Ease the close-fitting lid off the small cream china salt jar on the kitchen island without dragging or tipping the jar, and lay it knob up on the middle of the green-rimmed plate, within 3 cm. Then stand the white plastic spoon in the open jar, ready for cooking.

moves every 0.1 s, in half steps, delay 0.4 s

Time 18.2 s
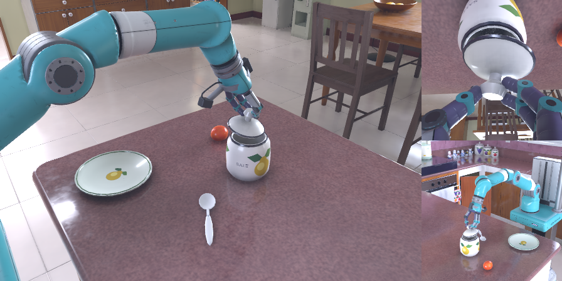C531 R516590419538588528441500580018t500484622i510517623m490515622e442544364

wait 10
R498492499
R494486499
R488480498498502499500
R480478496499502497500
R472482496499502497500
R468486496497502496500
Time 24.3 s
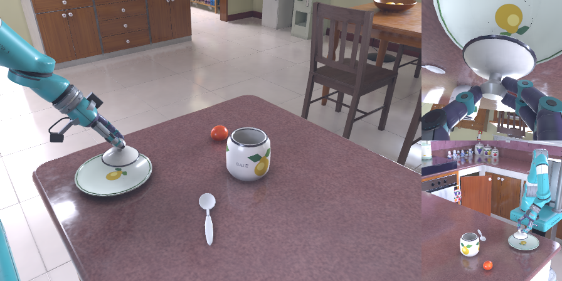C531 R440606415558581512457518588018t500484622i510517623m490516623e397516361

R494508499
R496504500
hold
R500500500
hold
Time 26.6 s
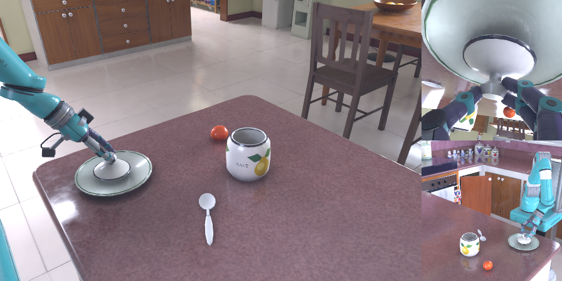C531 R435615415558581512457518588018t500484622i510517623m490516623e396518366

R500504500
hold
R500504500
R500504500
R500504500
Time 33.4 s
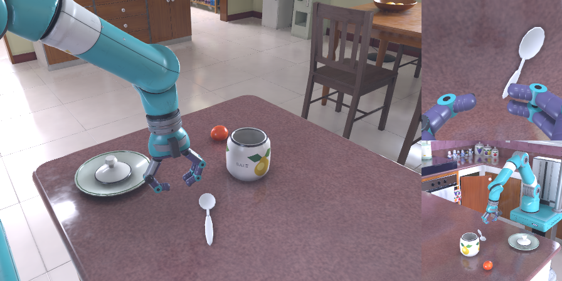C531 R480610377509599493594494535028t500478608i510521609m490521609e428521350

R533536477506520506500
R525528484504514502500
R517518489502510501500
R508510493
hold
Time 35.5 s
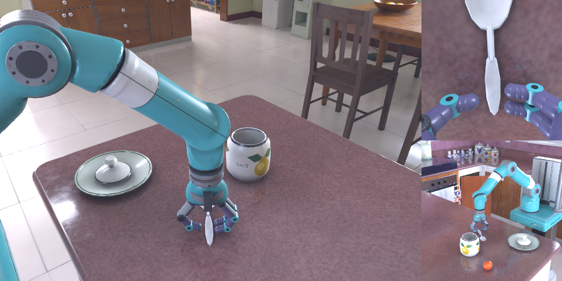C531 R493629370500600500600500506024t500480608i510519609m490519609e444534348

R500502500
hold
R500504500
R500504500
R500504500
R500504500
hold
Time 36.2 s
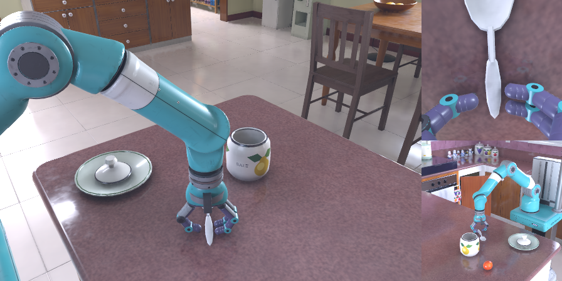C531 R493629370500600500600500506024t500480608i510519609m490519609e444534348

R500502500
R500504500
R500504500
R500504500
R500504500
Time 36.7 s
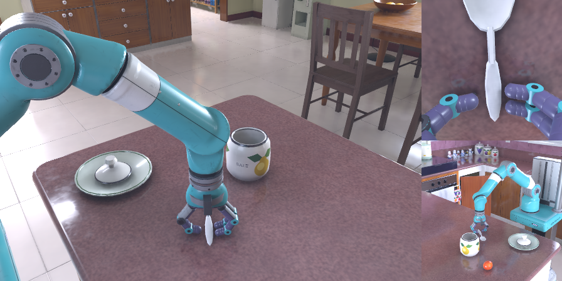C531 R493630370500600500600500506024t500480608i510519609m490519609e444535348

R500500500i500501500
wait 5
Rt500504500i500496500m500496500
Rt500505500i500495500m500495500
Rm500495500
Rt500503500i500495500m500495500
R500502500t500502500i500495500m500495500
Rt500502500i500495500m500495500
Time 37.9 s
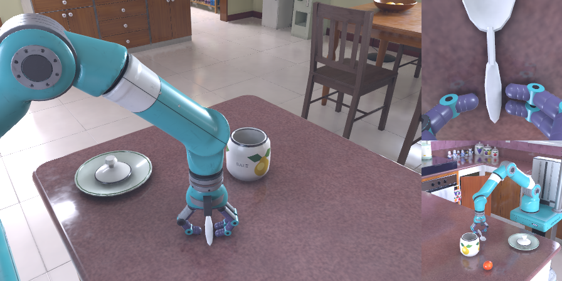C531 R493631370500600500600500506022t500481608i510518609m490518609e444535348

Rt500503500i500495500m500495500
Rt500503500i500495500m500495500
Rt500499500i500499500m500495500
Rt500501499i500499499m500499499
Rt500503498i500498498m500498498
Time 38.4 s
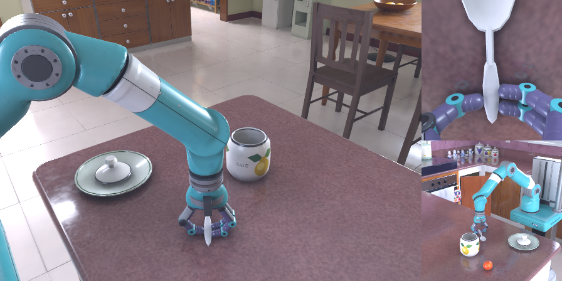C531 R493631370500600500600500506011t500486608i510511609m490511609e444535348

Rm500499499
Rt500504498i500497499m500498499
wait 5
R500492500
R501484498
R501482498
R500482500
R500482500
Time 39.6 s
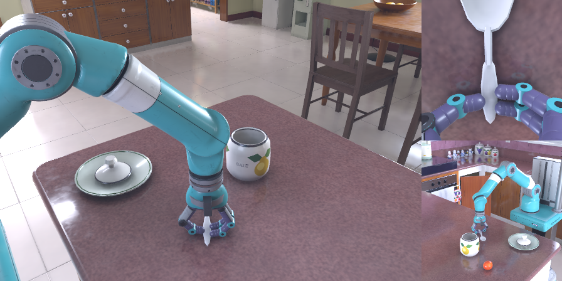C531 R493631370500600500600500506008t500487608i510510609m490509609e444535348

R500480500
R500480500
R500482500
R500482500
R500482500
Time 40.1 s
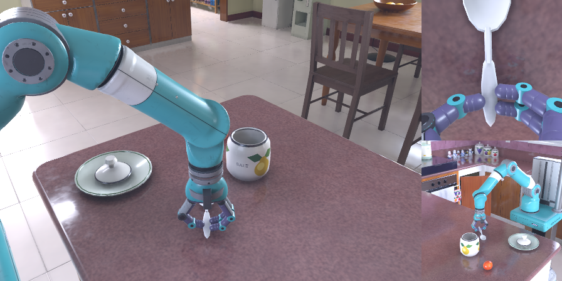C531 R493626369500600500600500506008t500487608i510510609m490509609e442532347

R500482500
R500484500
R500490500
hold
hold
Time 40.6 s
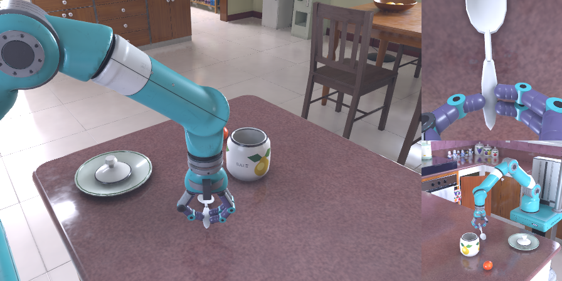C531 R493621369500600500600500506008t500487608i510509609m490509609e441530347

hold
R502490501498496499500
R501480503494490499500
R500470504489486499500
R502462505487482499500
R502460508485480498500
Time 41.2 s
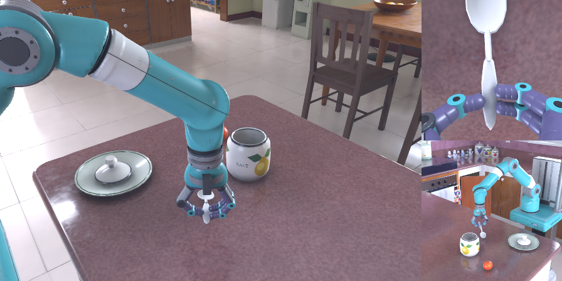C531 R493619369500600500600500506008t500487608i510509609m490509609e440529347

R503460511486480497500t500503499i500498499m500496498
R504460514486480497500
R504462514486478497500
R506464515485478494500t500503499i500499500
R506464515485480494500
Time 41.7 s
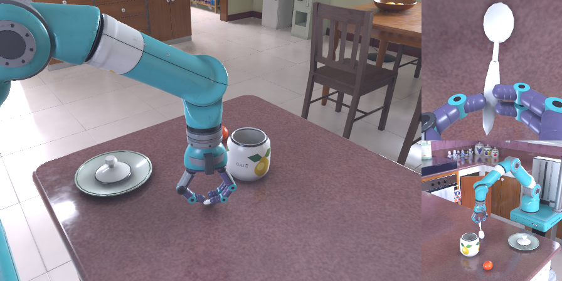C531 R493610371503599489598500522006t500488607i510507608m490509609e437528350

R506464517487480495500
R508466518487480495500
R508468518486480492500
R507468520486480492500
R509468521489480491500
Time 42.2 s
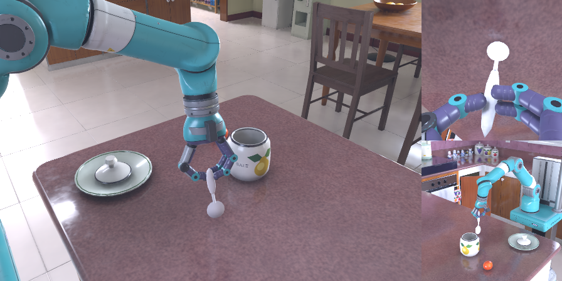C531 R495599375511597477591500541005t500488608i510506608m490509609e435528354

R509470521489480491500
R511472522487480491500
R512472525487478491500
R512474525489478491500
R511474526490480490500
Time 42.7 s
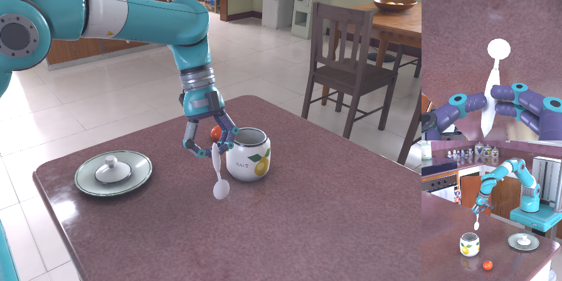C531 R497590380523592469582499558005t500488608i510506608m490509609e433529358

R513476526491480488500
R513478526491478488500
R513478526491478488500
R512480527491480488500
R514482528491480488500
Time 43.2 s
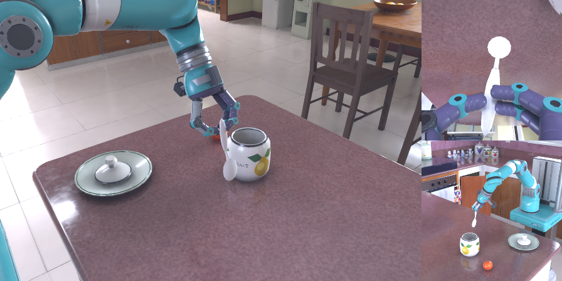C531 R501582387537586465569500573005t500488608i510506608m490509609e431531362

R514482528493478487500
R514484528493480487500
R514484528493480487500
R516488529494478485500
R514488528494478485500
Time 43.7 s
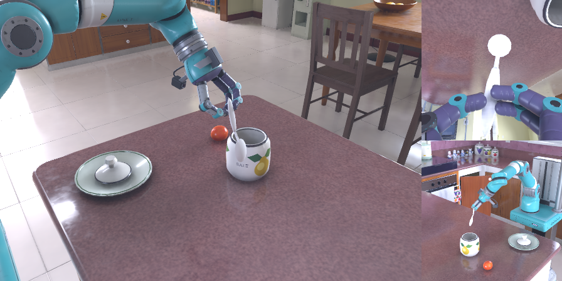C531 R505577394553578467553500585005t500488608i510506608m490509609e429531365

R514490528494480485500
R516492529496480486500
R516494529497478485500
R515494527497478485500
R517496528497480485500
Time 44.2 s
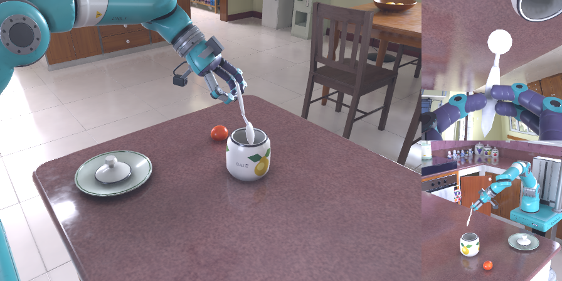C531 R509573402568568474535500594005t500488608i510506608m490509609e427531367

R517498528497480485500
R517502528499478486500
R517504528499478486500
R517506528499480486500
R516506525501480487500
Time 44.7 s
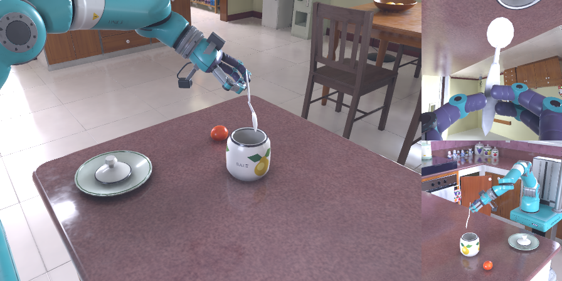C531 R514571410581557487516500599005t500488608i510506608m490509609e426531368

R515506522501480487500
R511506517501484489500
R508506514502488492500
R506502510501492494500
hold
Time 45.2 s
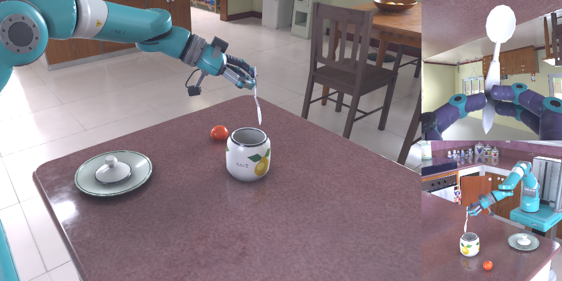C531 R518572418589546503497500600005t500488608i510506608m490509609e426531367

hold
R500500500
hold
hold
R496500498
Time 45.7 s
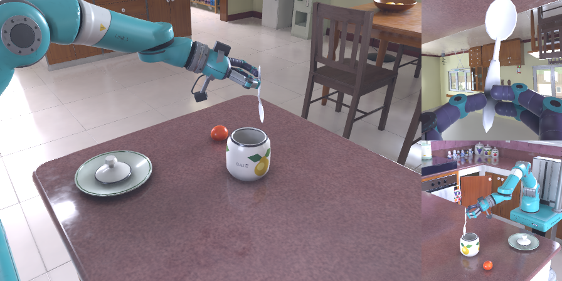C531 R520573421591541510489500599005t500488608i510506608m490509609e427532367

R492500493
R485502490
R482504488
R483504486
R483508486
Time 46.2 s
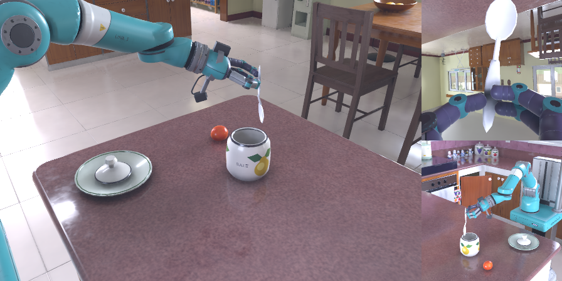C531 R519573421591541510489500599005t500488608i510506608m490509609e426531367

R485514490
R488520493
R493522496
R497522496
R499524497
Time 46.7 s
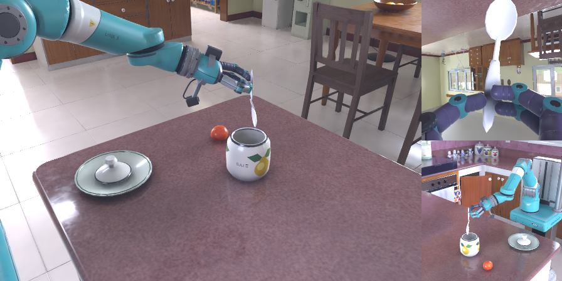C531 R515575417591541510489500599005t500488608i510506608m490509609e424527365

R498524499
R498524499
R500524500
R500522500
R500522500
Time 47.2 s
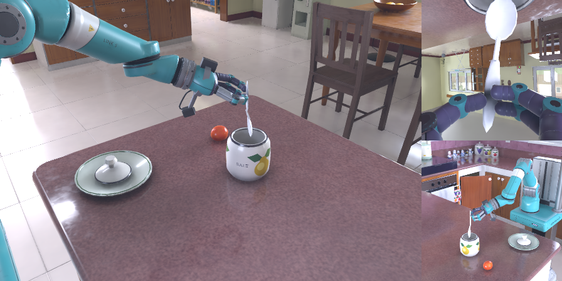C531 R513581416591541510489500599005t500488608i510506608m490509609e424528366

R500524500
R502524501
R502524501
R500522500
R500520500
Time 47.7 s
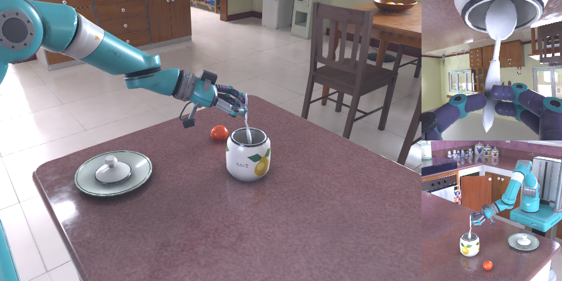C531 R513587416591541510489500599005t500488608i510506608m490509609e426531367

R500516500
R500512500
R500508500
hold
hold
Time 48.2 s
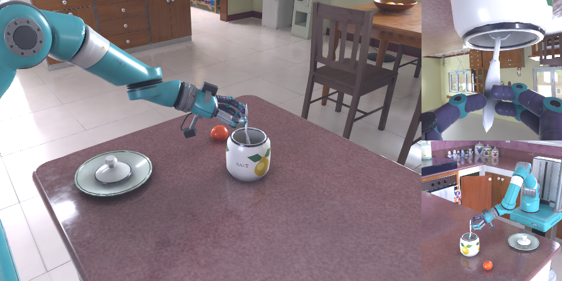C531 R513594416591541510489500599005t500488608i510506608m490509609e427533369

hold
R501502498
R501506498
R500508500
R500508500
R500510500t500504498i500499500m500496499
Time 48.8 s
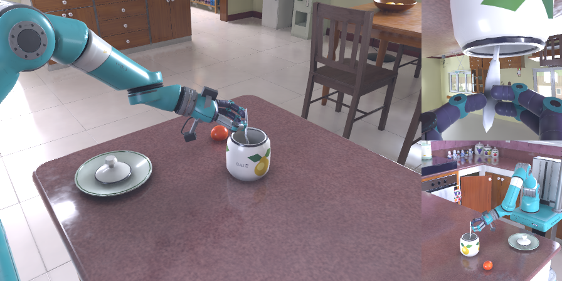C531 R513595416591541510489500599005t500488608i510506608m490509609e427534369

R500510500
R500508500
R500506500
R500504500
R500504500
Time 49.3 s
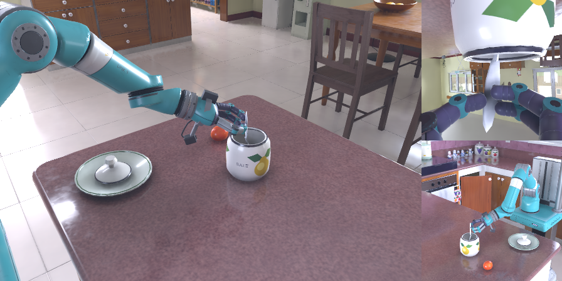C531 R513597416591541510489500599005t500488608i510505608m490509609e428535370

R500504500
R500504500
R500504500
R500504500
R500504500
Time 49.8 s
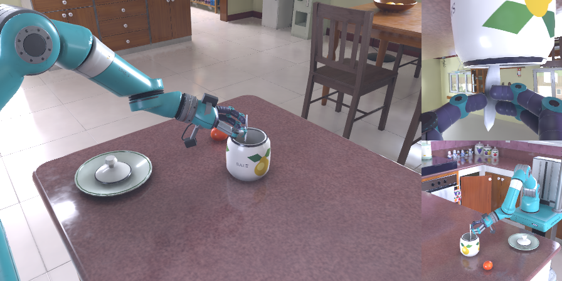C531 R513599416591541510489500599004t500489608i510505608m490509610e428536371

R500504500
R500506500
R500506500m500494498
hold
hold
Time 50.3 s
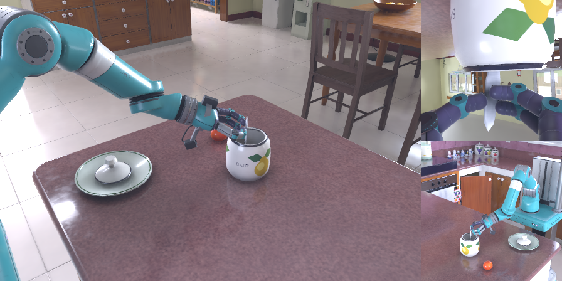C531 R513600416591541510489500599004t500489608i510505608m490509610e429536371

hold
hold
hold
hold
hold
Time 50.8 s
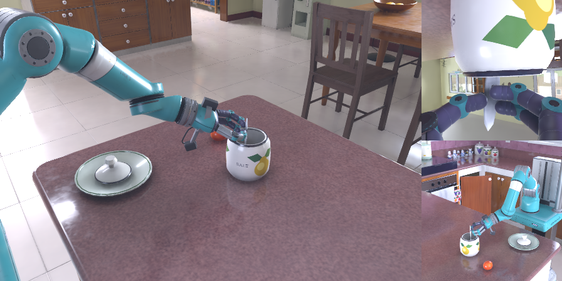C531 R513601416591541510489500599004t500488609i510505608m490509610e429537371

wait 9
Rm500494496
hold
hold
hold
hold
Rt500502499m500497498
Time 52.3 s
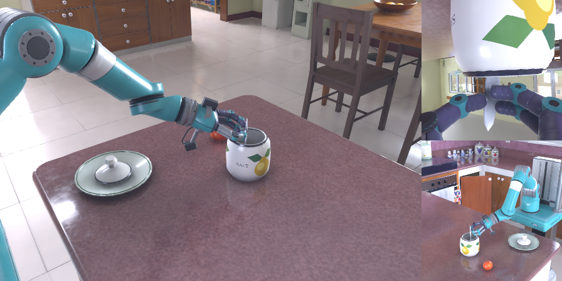C531 R513601416591541510489500599004t500488609i510505608m490509610e429537371

Rt500501500m500499500
Rt500499500i500501500m500501500
Rt500497500i500503500m500503500
Rt500495500i500505500m500505500
Rt500493500i500510501m500508500
Rt500486499i500518501m500515499
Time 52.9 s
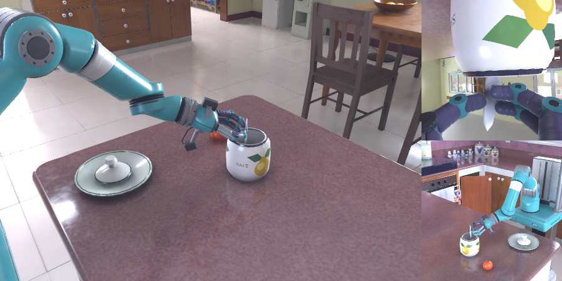C531 R513601416591541510489500599004t500488609i510505608m490509610e429537371

Rt500482503i500523505m500521503
Rt500484503i500520504
Rt500490503i500513504
hold
Ri500503501
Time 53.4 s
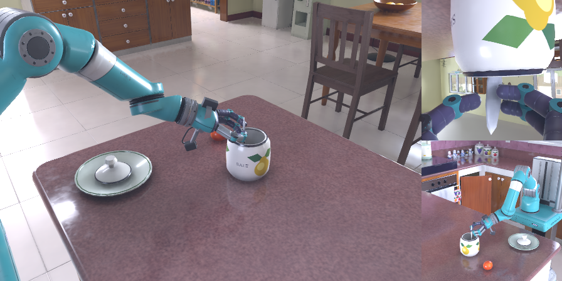C531 R513601416591541510489500599026t500478609i510517609m490519610e429537371

hold
hold
hold
hold
R501500498
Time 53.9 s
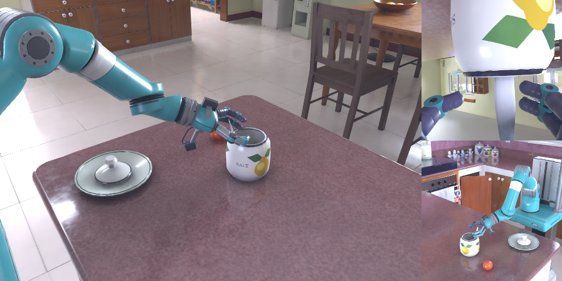C531 R513601416591541510489500599054t500465612i510534614m490534613e429537371

R502498496
R500496496
R500496496
R500496496
R500498496
R500498496
R500496496
R500496496
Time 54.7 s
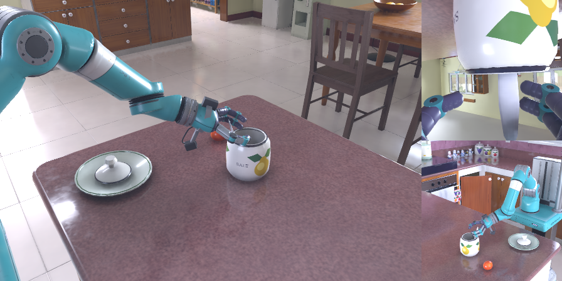C531 R514600416591541510489500599054t500465612i510534614m490534613e429536370

R500496496
R500496496
hold
hold
hold
